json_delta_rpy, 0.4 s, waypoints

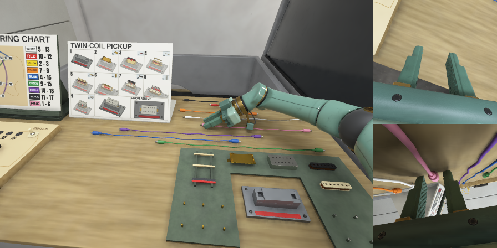R 628 -394 15, 47 66 -58, -82 58 0, 24. L 540 153 225, 52 -24 -82, -42 -91 0, 33. Base. Head -30 36. Camera 180 -44 420, 70 -40 -59, -50 -87 0

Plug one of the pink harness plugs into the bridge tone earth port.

{"right": {"position": {"x": -0.2, "y": -0.5, "z": 2.7}, "grip": 0.00}, "left": {"position": {"x": 0.1, "y": 0.2, "z": -0.1}}}
